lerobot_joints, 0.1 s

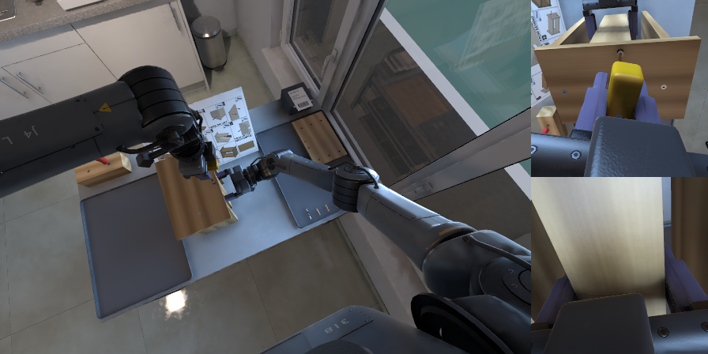R joints 40 10 -74 35 -34 61 12, 478 59 196, 0 100 0, 100 0 0, 74. L joints 107 13 -112 99 -70 14 69, 462 38 420, 0 0 -100, -96 26 0, 26. Torso joints 658. Base. Camera 209 -21 964, 30 -13 -94, -40 -92 0
{"right_j1.pos": 39.7, "right_j2.pos": 9.8, "right_j3.pos": -74.1, "right_j4.pos": 35.2, "right_j5.pos": -33.7, "right_j6.pos": 60.9, "right_j7.pos": 12.3, "right_grip.pos": 79, "left_j1.pos": 107.3, "left_j2.pos": 13.3, "left_j3.pos": -111.6, "left_j4.pos": 98.8, "left_j5.pos": -70.3, "left_j6.pos": 13.8, "left_j7.pos": 69.3, "left_grip.pos": 27, "t1.pos": 658.4, "forward.pos": 0.0, "left.pos": 0.0, "turn_left.pos": 0.0}

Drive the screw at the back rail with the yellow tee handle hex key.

{"right_j1.pos": 39.7, "right_j2.pos": 9.8, "right_j3.pos": -74.1, "right_j4.pos": 35.3, "right_j5.pos": -33.8, "right_j6.pos": 60.9, "right_j7.pos": 12.4, "right_grip.pos": 69, "left_j1.pos": 107.3, "left_j2.pos": 13.4, "left_j3.pos": -111.5, "left_j4.pos": 99.0, "left_j5.pos": -70.4, "left_j6.pos": 13.8, "left_j7.pos": 96.0, "left_grip.pos": 0, "t1.pos": 657.9, "forward.pos": 0.2, "left.pos": 0.1, "turn_left.pos": 0.0}
